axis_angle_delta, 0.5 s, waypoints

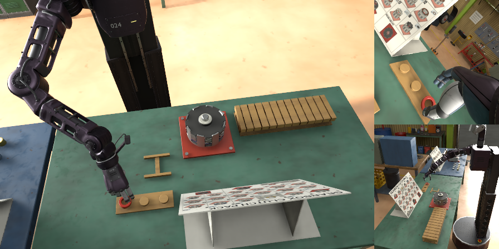R 599 -131 92, -1 1 -100, 99 15 0, 51, tips 13 7 105, 20 72 105, 6 71 105, -8 34 55, -18 33 50. Base. Camera 987 17 912, -57 11 -81, 27 96 -6

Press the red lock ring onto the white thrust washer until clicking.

position: 1.4 -2.5 -2.3; rotation: -0.14 -0.14 -0.98 1.5; gripper: 5.2; thumb: 0.0 0.0 0.0; index: 0.0 0.0 0.0; middle: 0.0 0.0 0.0; ring: 0.0 0.0 0.0; little: 0.1 0.0 0.0
base: 0.0 0.0 0.0
